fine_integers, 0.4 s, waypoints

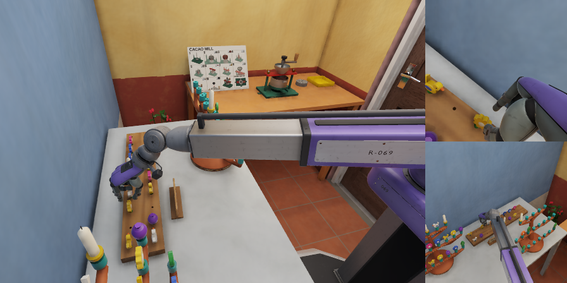R 837 -234 895, 3 1 -100, 100 9 3, 11, tips 15 27 122, 15 69 123, 7 36 87, -8 31 78, -18 32 70. Base. Camera 683 267 1468, -17 -78 -60, -98 18 4
83746,-23375,89537,21103,22994,425,1061,1524,2670,12203,1513,6855,12297,659,3608,8706,-835,3132,7832,-1811,3235,7018,0,0,0

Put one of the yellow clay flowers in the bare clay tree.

83858,-23443,89088,21111,22998,409,1075,1545,2741,12210,1504,6882,12319,642,3588,8672,-860,3108,7744,-1770,3230,7054,-7,25,1
